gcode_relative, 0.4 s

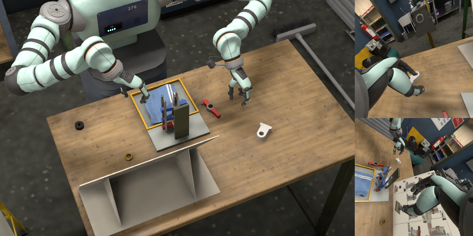R 499 -102 274, -1 0 -100, 65 76 0, 40, tips 13 13 104, 18 65 106, 4 66 105. L 545 237 140, 12 -24 -96, -88 -48 1, 20, tips 13 -17 104, 12 -63 105, 6 -36 62. Base. Camera 1533 -394 1549, -56 24 -79, 40 92 -1

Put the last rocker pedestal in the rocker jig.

T1 G91 G1 X0.3 Y0.1 Z-0.1 A0.0 B0.0 C0.0 S40.7
T2 G91 G1 X56.1 Y56.4 Z-52.0 A10.0 B5.4 C6.7 S20.1
